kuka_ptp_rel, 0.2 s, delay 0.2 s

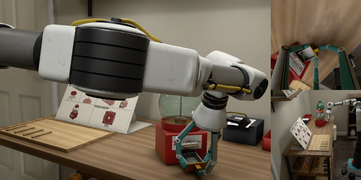R joints 70 82 -73 78 -74 71 -4, 544 -496 23, 19 29 -94, -98 10 -17, 43, tips 0 -31 199, 15 10 197, -28 18 200. Torso joints 279. Base. Camera -169 -898 359, 74 65 -15, 66 -75 0

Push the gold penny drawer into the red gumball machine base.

PTP_REL {A1 -0.15, A2 -0.23, A3 -0.06, A4 -0.41, A5 0.04, A6 -0.16, A7 -0.27}
GRIP(27.0)
